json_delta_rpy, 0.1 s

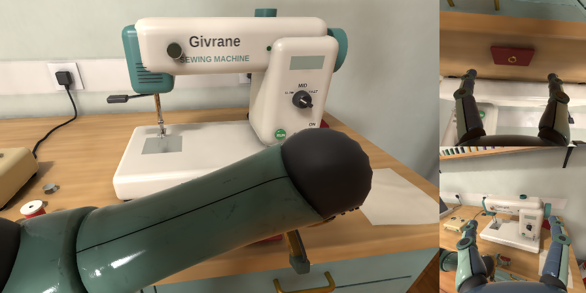R 337 6 394, 44 89 -10, 90 -44 0, 83, tips 0 -50 96, 0 49 97. L 318 140 47, 36 36 -86, -71 70 0, 83, tips 0 50 96, 0 -49 97. Camera 103 54 298, 69 52 -51, 61 -79 0

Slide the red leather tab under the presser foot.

{"left": {"position": {"x": 0.2, "y": -1.3, "z": -0.8}, "rotation": {"roll": 0.0, "pitch": 0.2, "yaw": 0.0}}}
